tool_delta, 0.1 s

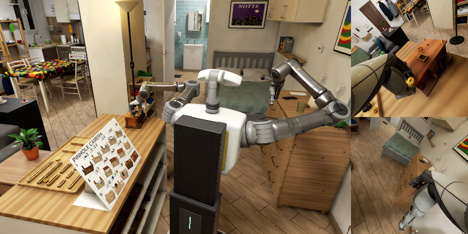R 607 482 1287, 0 100 0, 44 0 90, 104, tips 9 -10 133, 25 112 135, 7 113 135, -11 113 131. L -293 690 1512, 2 100 1, 87 -1 -49, 26, tips 15 -30 134, 26 -72 135, 7 -72 136, -11 -45 65. Base. Camera 808, 0 42 91, 100 0 0

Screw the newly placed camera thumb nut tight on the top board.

R500500500 L502500501501499454501t500500500i500500500m500500500r500501505 B500500500
